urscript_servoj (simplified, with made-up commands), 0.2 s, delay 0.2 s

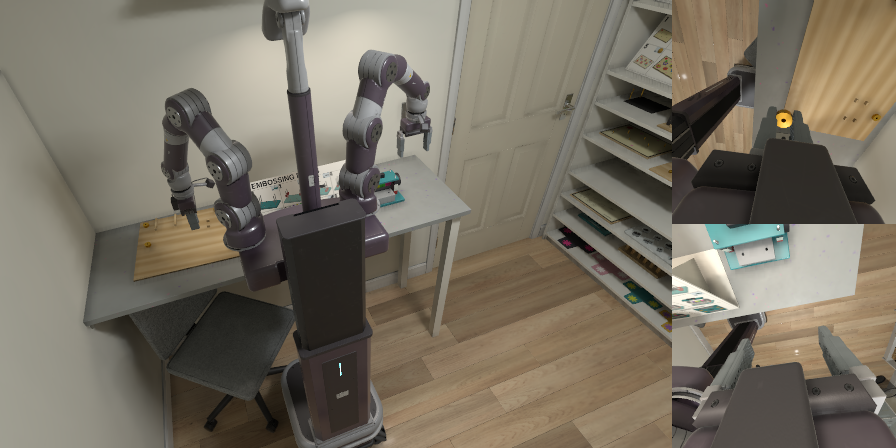R joints 59 7 8 114 0 52 -59, 228 -470 328, 0 -1 -100, 0 -100 1, 94. L joints 35 -5 36 122 -1 28 55, 268 336 222, 0 1 -100, 100 -1 0, 22. Torso joints 906. Base. Camera -910 203 1094, 73 -23 -65, -34 -94 -5
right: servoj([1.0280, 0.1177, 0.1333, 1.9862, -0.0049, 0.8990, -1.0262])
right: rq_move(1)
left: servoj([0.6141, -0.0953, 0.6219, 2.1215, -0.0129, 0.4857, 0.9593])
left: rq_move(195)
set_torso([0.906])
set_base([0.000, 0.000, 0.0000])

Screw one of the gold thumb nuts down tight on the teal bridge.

right: servoj([1.0295, 0.1188, 0.1331, 1.9852, -0.0032, 0.9000, -1.0287])
left: servoj([0.5971, -0.1159, 0.6146, 2.1413, -0.0019, 0.5000, 0.9672])
left: rq_move(255)
